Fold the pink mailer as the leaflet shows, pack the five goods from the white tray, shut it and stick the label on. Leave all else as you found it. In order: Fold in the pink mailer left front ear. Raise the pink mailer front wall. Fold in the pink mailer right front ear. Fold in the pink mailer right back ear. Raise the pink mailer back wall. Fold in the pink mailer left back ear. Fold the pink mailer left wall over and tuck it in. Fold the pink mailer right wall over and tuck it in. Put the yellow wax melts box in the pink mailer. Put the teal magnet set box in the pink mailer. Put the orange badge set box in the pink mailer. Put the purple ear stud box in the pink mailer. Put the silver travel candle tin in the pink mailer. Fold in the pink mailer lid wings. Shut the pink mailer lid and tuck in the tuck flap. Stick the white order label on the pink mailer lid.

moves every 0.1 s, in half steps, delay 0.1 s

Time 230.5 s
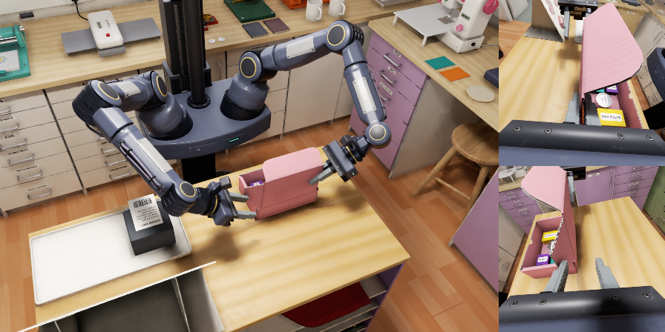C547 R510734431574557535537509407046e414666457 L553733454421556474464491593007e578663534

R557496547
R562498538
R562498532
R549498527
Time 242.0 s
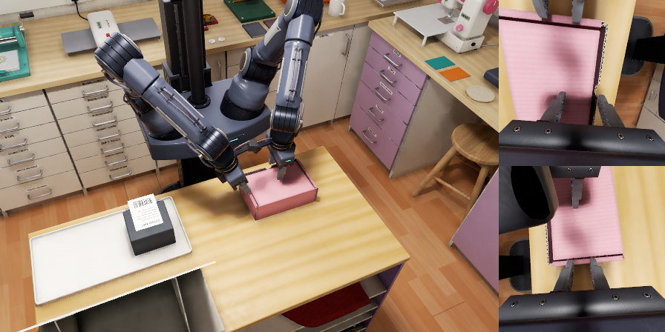C547 R507744458539591515538499408026e427644476 L532746477496599510460489591054e545640532

R409462485464468478500 L535448496498430494491
R393486479457462475500 L538468497498422494500
R390490478454460474500 L539474500498420494500
R398492481457462477500 L538476501498426494500
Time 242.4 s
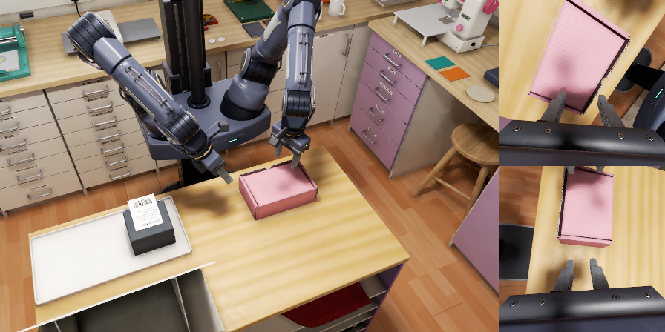C547 R490733455550587503553473420026e407638488 L539734475495600507423492564054e544636539

R408494483463466479500 L533478501498434494500
R422494486468472481500 L529482501498444494500
R446496491477480486500 L520490502498460496500
R465496495483486492500 L513492501499474498492
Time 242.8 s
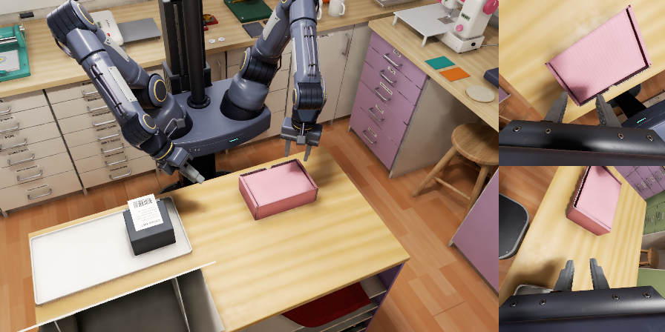C547 R472732451563578494563445445026e394637500 L546730475497600503402496521045e543634543

R472498497489488494500 L512494502499478498500
R471498498489488494500 L510492502499480498500
R471498498489490494500e481506506 L510492502499480498500
R471500499489490494500e460520502 L512492502497480499500
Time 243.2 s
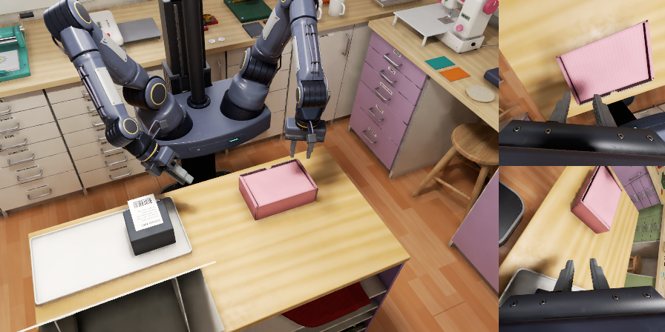C547 R465731450568573493564436457026e391637503 L548728475498600502400498503037e542634543

R471498498488488492500e433536501 L512492502497478499497
R461496495484484489500e405558506 L514492503498472496500
R448492492479482487500e391576515 L518488501498464496500
R442492492477482486500e386590523 L520486502498460496500
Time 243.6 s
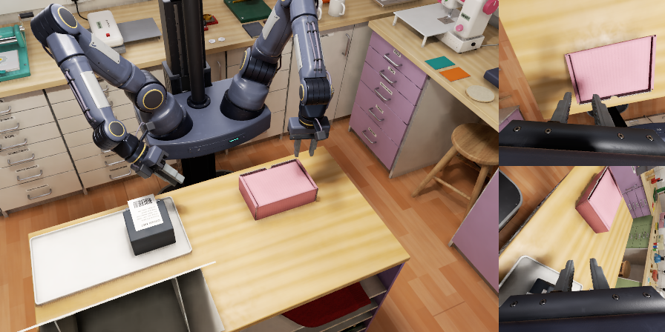C547 R458731449572569493564429469026e378644504 L551727475499600501401499486034e542634545

R440490491474480485500e386608528 L520488502498462496500
R435490491471476484500e386640530 L512494503499478498500
R424492490468472481500e389678535
R419492489467470479500e409706531 L499498503500498500500
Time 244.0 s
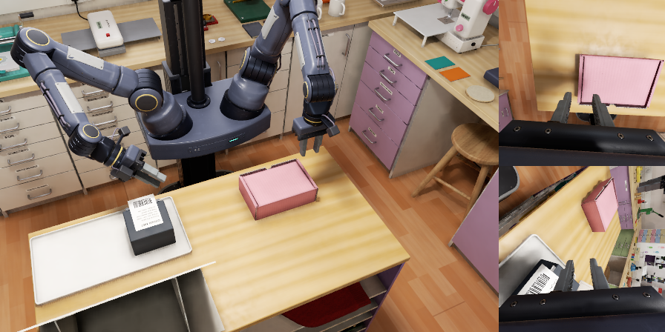C547 R446729447580559492559419493026e355666510 L555725475501600500407501463034e541633545

R422492492468472481500e443716518
R424492491469472483500e473734503 Le500500500
R428492494471472482500e512730477
R427492492469470483500e552732449
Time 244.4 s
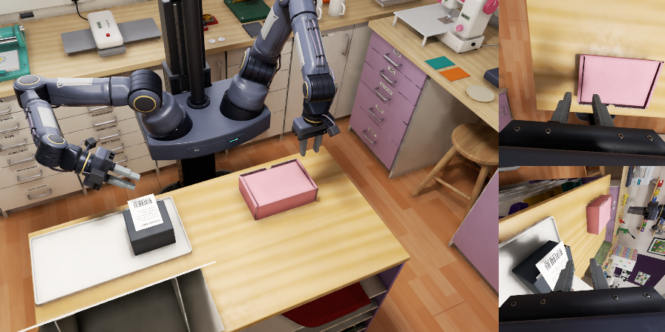C547 R429727444589546496546414523026e341710515 L554725475501600500408501462034e541633545

R430492494469470483500e590708417
R448496496479478487500e588642422
R478502501e551564456
L502498504
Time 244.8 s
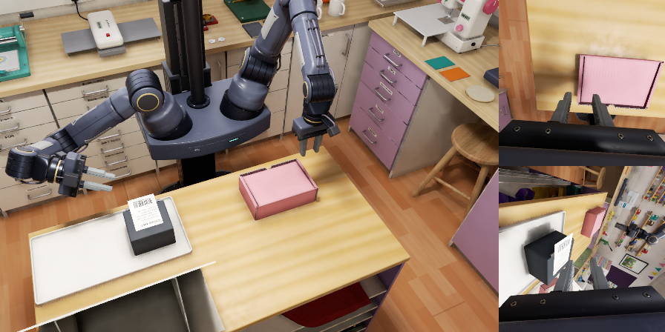C547 R414726442594535504529417547026e355751503 L554725475501600500408501462034e541633545

R506496504
hold
hold
hold
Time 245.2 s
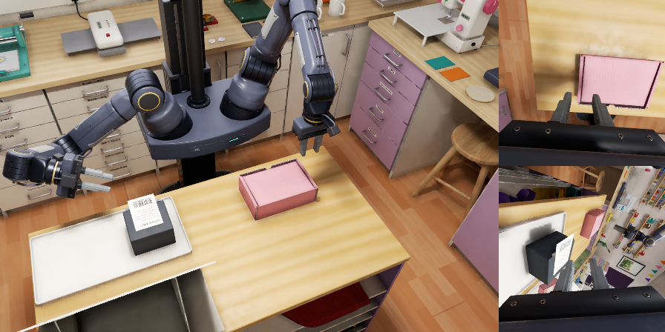C547 R413726442593535505528417548026e357753501 L554725475501600500408501462034e541633545

R505496502
hold
R503496503
hold
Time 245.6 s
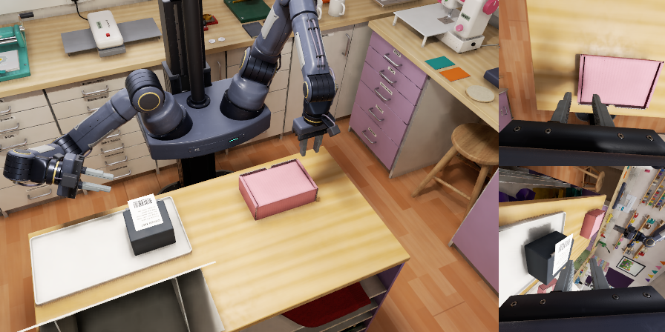C547 R414726442593535506528417548026e357753501 L554725475501600500408501462034e541633545

hold
R509526505525504487500e492506527
R516554506555510476500e486512554
R518570507570514470500e499530559
R519568505568514471500e517544549
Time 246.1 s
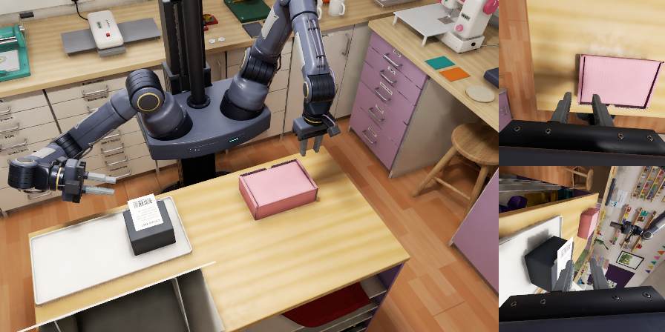C547 R415731443596526508522408532026e356754506 L554725475501600500408501462034e541633545

R529556502555512476500e527548532
R541540500541508484500
R549520498523504492500
R549508496507502497474e507506495
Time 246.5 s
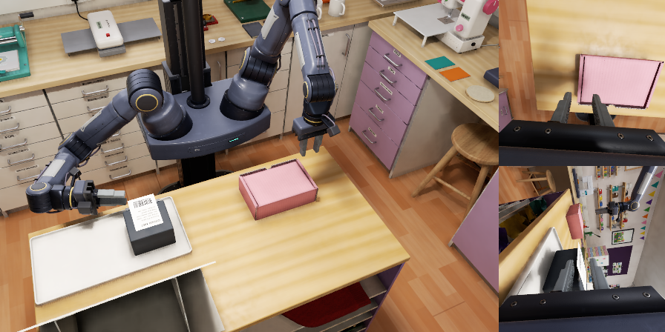C547 R421743443600506507506401491026e360763513 L554725475501600500408501462034e541633545

R532500497e498496496
Re497496497
R501498502
hold
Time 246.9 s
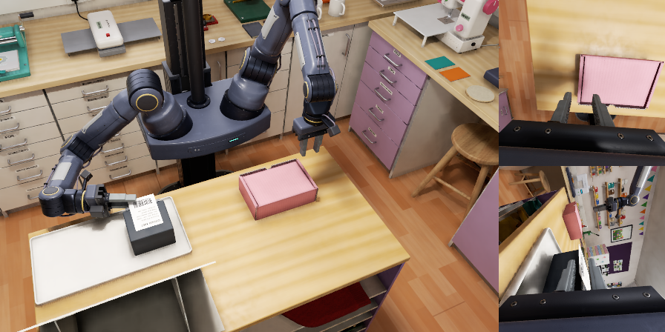C547 R428744442600504506505401487014e360763513 L554725475501600500408501462034e541633545

hold
R501500502503500503500
R500492500511500506500
R502482499522500510500
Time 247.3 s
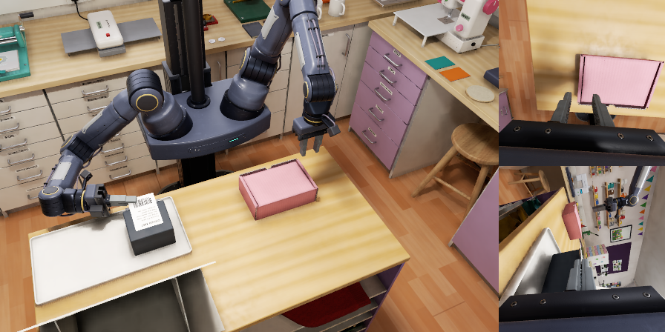C547 R428744442600504506504401487000e360763513 L554725475501600500408501462034e541633545

R504470494530500513500
R504464489533500516500
R508458488535500515500
R508452488535500515500
